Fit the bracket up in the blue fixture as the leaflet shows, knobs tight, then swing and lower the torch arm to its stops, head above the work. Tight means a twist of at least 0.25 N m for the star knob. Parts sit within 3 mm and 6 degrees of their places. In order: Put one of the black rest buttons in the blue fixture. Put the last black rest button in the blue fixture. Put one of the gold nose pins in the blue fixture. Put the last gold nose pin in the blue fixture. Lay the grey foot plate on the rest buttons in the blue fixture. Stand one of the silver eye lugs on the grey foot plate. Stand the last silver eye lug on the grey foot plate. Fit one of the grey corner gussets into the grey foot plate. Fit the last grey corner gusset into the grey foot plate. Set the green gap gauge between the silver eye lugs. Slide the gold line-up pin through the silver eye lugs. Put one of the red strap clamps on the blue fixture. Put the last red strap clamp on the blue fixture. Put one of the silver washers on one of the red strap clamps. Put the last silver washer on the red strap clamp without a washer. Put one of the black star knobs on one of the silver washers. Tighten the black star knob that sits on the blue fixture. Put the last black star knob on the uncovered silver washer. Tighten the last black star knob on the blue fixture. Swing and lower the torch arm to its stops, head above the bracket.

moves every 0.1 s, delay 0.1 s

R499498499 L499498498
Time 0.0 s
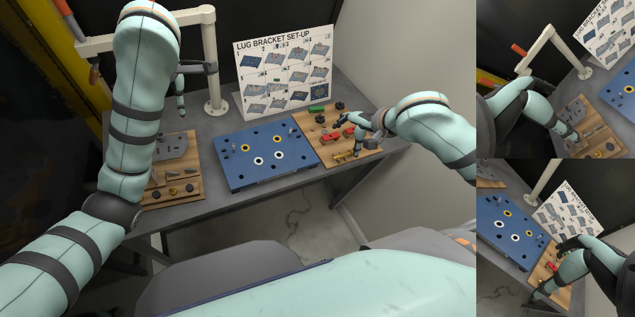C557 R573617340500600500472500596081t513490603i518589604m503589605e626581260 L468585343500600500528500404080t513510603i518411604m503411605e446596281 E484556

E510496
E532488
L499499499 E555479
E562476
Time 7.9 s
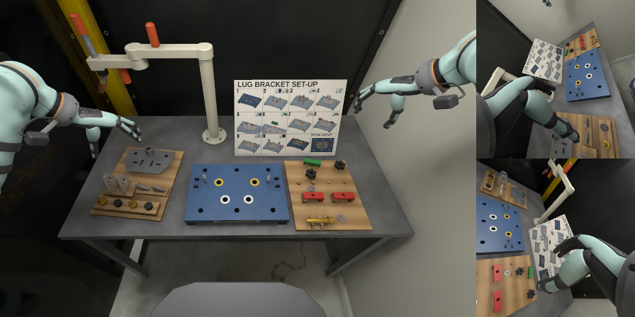C551 R580585350500600500435500576061t513503604i518576605m503576605e625569273 L428597335499600497417497444080t513510603i518411604m503411605e385590269 E500550

L497495497501502499500
hold
L500498499
hold
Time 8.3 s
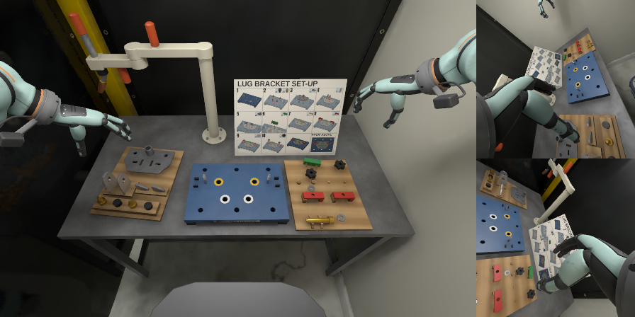C551 R579585350500600500435500576061t513503604i518576605m503576605e625569273 L425594334500600500414500449080t513510603i518411604m503411605e382587266 E500550

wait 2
L500498498
L500498498
L500498498
hold
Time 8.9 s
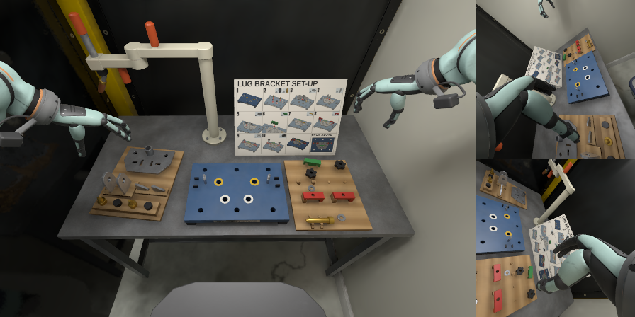C551 R579585350500600500435500576061t513503604i518576605m503576605e625569273 L425593333500600500414500449080t513510603i518411604m503411605e382587266 E500550

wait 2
R500502499e501499499 L500502499e494494498
R500508499e504499498 L500508499e488491496
R500513499e505503499 L500513499e487495496
R500518499e504510500 L500518499500500500500e488501497
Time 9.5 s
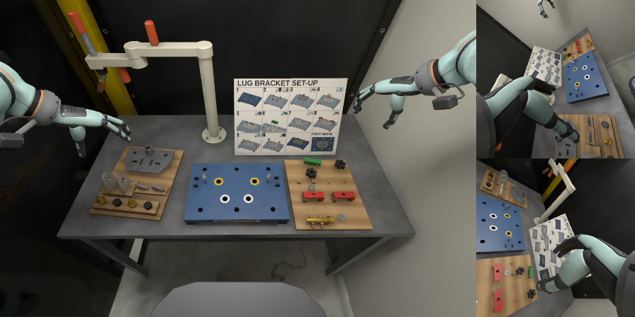C551 R580586350500600500435500576061t513503604i518576605m503576605e626567272 L425594333500600500414500449080t513510603i518411604m503411605e379583264 E500550

R500522499e504514499 L500522499e490505497
R500526500e504516499 L500526499e492508496
R500523499e503515500 L500523499e493509498
R501520498e503515501 L500520499e495511500
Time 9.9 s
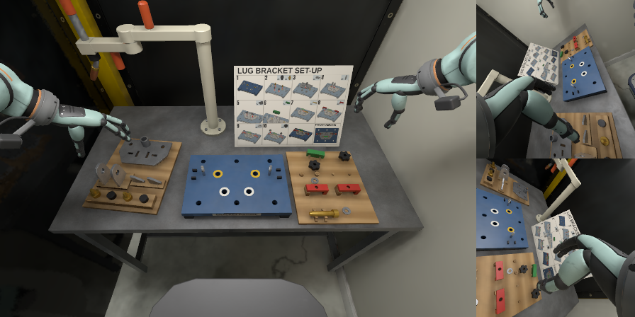C552 R579587348500600500435500576061t513503604i518576605m503576605e628563269 L425595331500600500414500449080t513510603i518411604m503411605e374576260 E500550

R500519499e502516501 L500519499e495512500
R500517499499500500500e502515502 L499518499e496511501
R500518499e502515502 L500518499499500500500e496512501
R500519499e503516501 L500519499e496512501
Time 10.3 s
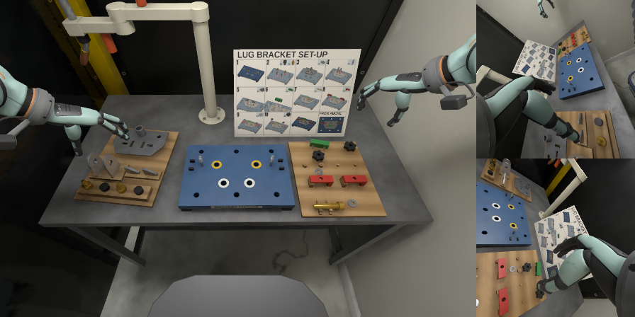C554 R580586344501600499435501576061t513503604i518576605m503576605e629560266 L425594328500600500414500449080t513510603i518411604m503411605e372570256 E500550

R500519499e503516501 L500519499e496512500
R500518499e503515501 L500518499e496512500
R500519499e503515501 L500519498e496512500
R500520499e503516501 L500520498e496513500
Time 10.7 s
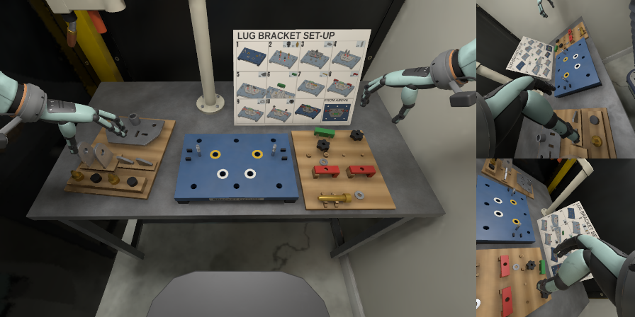C556 R580586340500600499435501576061t513503604i518576605m503576605e631556262 L425593323500600499414499449080t513510603i518411604m503411605e370565252 E500550

R500519499e503516501 L500519499e496512501
R500519498e503515500 L500519499e496510500
R500518498e503513500 L500518499e497508500
R500512498501500500500e502510500 L500513498e497506500
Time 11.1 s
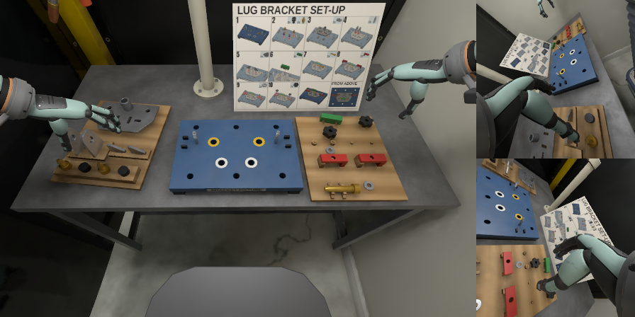C558 R579584335500600499435501576061t513503604i518576605m503576605e632551256 L425592318500600499414499449080t513510603i518411604m503411605e368559246 E500550

R500506498e502507500 L500507498501500499500e497502500
Re501502500 Le498498500
L500499498
R501498498
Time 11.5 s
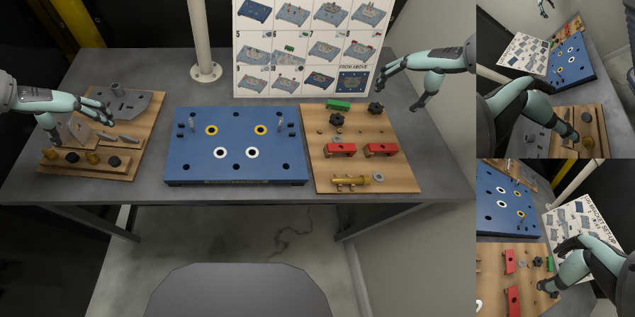C560 R579579330501600500435500576061t513503604i518576605m503576605e633545251 L425587313500600500414500449080t513510603i518411604m503411605e367550241 E500550

hold
hold
Lt500498501i500502501m500502500
R500500500 Lt500493501i500507501m500508500
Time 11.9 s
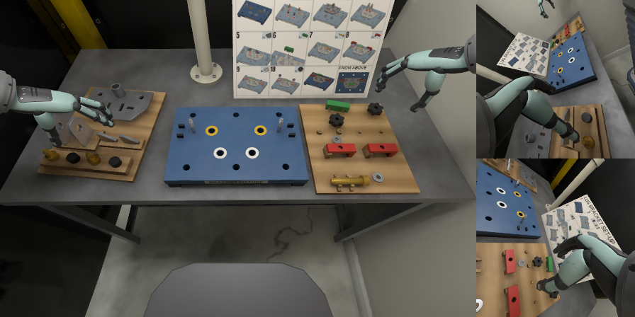C560 R580579330500600500435500576061t513503604i518576605m503576605e633545252 L425587314500600500414500449080t513510603i518411604m503411605e367551242 E500550

L499499500500500501500t500490501i500510501m500507500
L499499499t500490502i500507501
Lt500499500i500501500
Lt500496500i500504500m500506500
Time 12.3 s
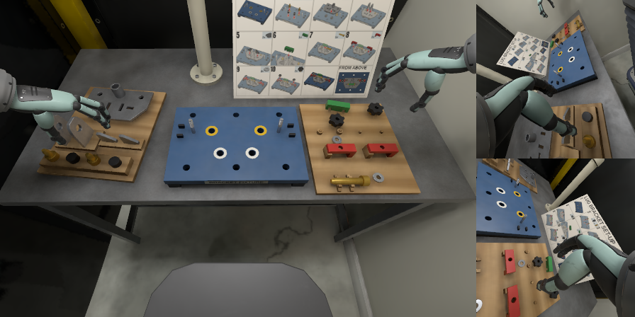C560 R580579330500600500435500576061t513503604i518576605m503576605e633545252 L425587314500600500414500449070t513501605i518420606m503417605e367550242 E500550

Lt500492499i500509499m500512500
L500501500t500491500i500510500m500512500
L500509499t500490500i500511500m500512500
L500520499t500491500i500505500m500505500
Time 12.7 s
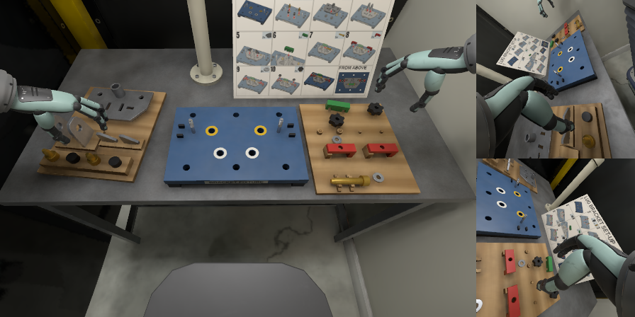C560 R580579330500600500435500576061t513503604i518576605m503576605e633545252 L425588314500600500414500449054t513495605i518428605m504427605e367551242 E500550

L500532499t500497500i500505500m500505500
L500538499t500497500i500503500m500503500
L499532498t500498500i500503500m500502500
L500522498t501486498i500510499m500505499
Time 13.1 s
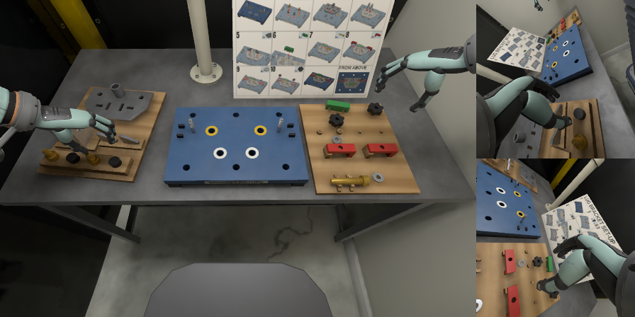C560 R580579330500600500435500576061t513503604i518576605m503576605e633545252 L425601314500600500414500449041t513488605i518434605m504434605e368559241 E500550

L500512499t500500499i500501500m500501500
L500505499t500501500i500499500
L500501499
hold
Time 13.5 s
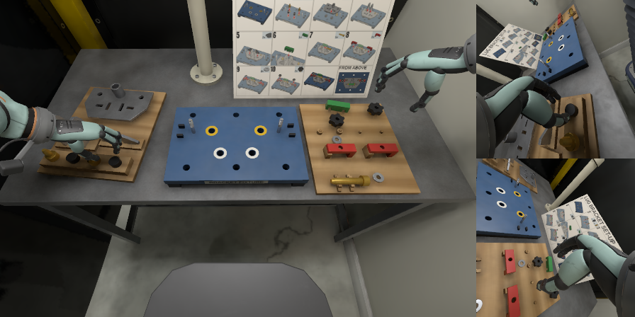C560 R580579330500600500435500576061t513503604i518576605m503576605e633545252 L425608314500600500414500449034t513484604i518438605m504436605e368564241 E500550

hold
Li500499500
Lt500502500i500496501m500498500
L500499499t500510501i501488501m500492501
Lt500518500i502481500m501483501
Lt500522499i502482499m502478500
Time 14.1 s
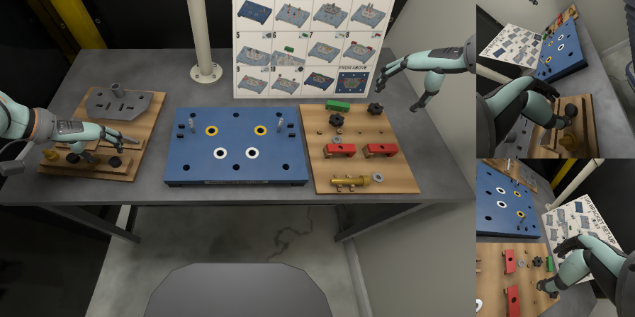C560 R580580330500600500435501576061t513503604i518576605m503576605e633545252 L425608314500600500414500449048t513491605i518429607m504432606e368564241 E500550

Lt500517498m502482499
Li501492498
hold
hold
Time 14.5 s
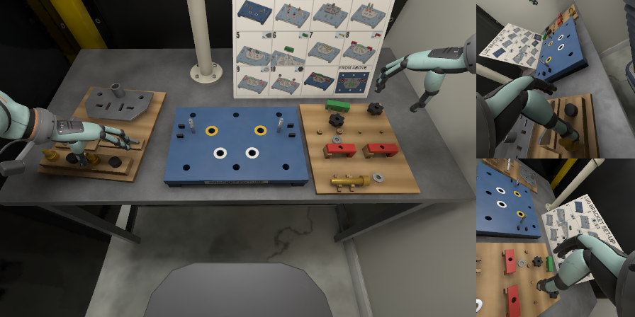C560 R580580330500600500435501576061t513503604i518576605m503576605e633545252 L425608314500600500414500449080t513510603i520413605m505411605e368564241 E500550

L500500499t500498501i500505501m500503500
L500502499t500492501i500508501m500508500
L500503499t500491501m500512500
L500502498t500488501i500507500m500512500
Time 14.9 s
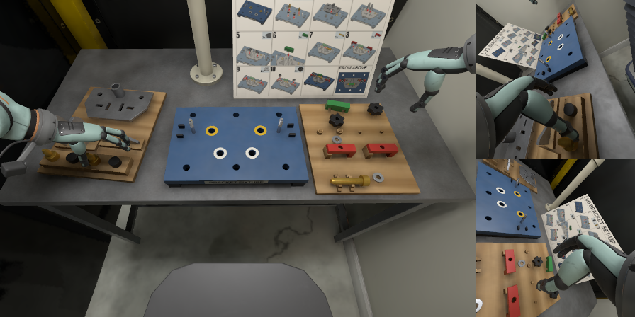C560 R580580330500600500435501576061t513503604i518576605m503576605e633545252 L425609314500600500414500449078t513508604i520417605m506416605e368564241 E500550

L500502498i500510500m500512500
L500503499t500493500i500512500m500511500
L500505499t500496498i500512500m500511500
L501508499t500493499i500504500m500505500
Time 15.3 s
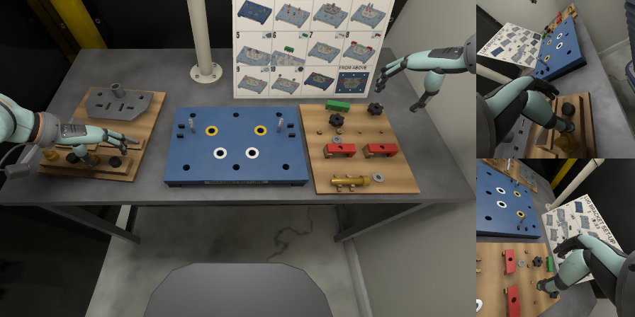C560 R580580330500600500435501576061t513503604i518576605m503576605e633545252 L425611314500600500414500449054t513496605i520429605m505430605e369565240 E500550

L500512499t500491500i500505500m500504500
L500513499500500499500t500499500i500502500
L500508498t500496500i500506500m500505499
Li500502500m500501500
